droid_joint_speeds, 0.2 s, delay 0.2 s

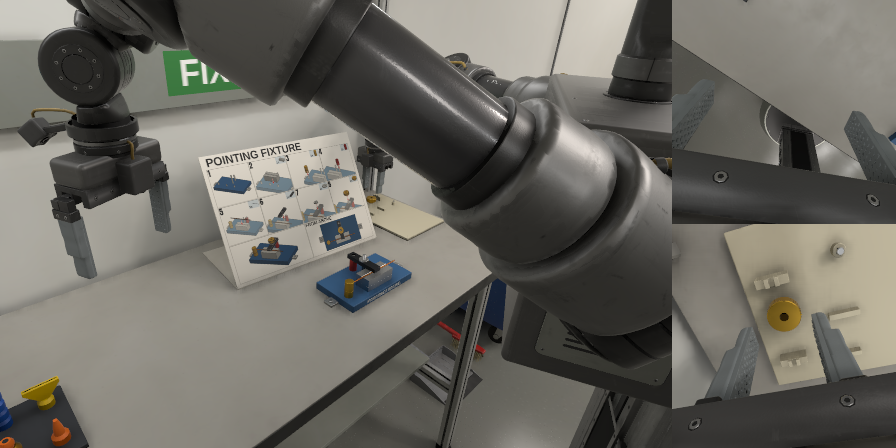R joints 97 53 -130 50 -64 25 -153, 531 -644 63, 0 0 -100, -91 42 0, 46. L joints 127 21 -126 85 -72 36 148, 582 247 302, 0 0 -100, 0 -100 0, 110. Torso joints 784. Base. Camera 181 582 575, 32 -83 -46, -93 -38 4

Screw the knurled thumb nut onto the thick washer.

[-0.07, -0.02, 0.01, -0.03, 0.05, 0.01, 0.02, 0.58, 0.00, -0.01, -0.01, -0.02, 0.00, 0.01, -0.01, 0.00, -0.001, 0.000, 0.000, 0.00]
